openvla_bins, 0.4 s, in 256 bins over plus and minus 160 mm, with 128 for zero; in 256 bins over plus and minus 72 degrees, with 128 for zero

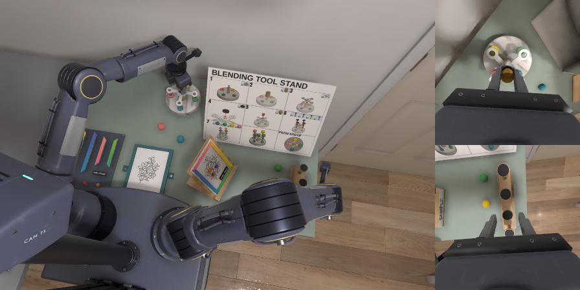R 284 163 980, 4 13 99, 98 16 -6, 48. L -140 -219 1172, -1 37 93, 54 78 -31, 26. Base. Camera 1105, 0 -37 -93

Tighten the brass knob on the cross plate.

128 128 128 128 128 128 112 128 128 128 128 145 171 55 128 128 128
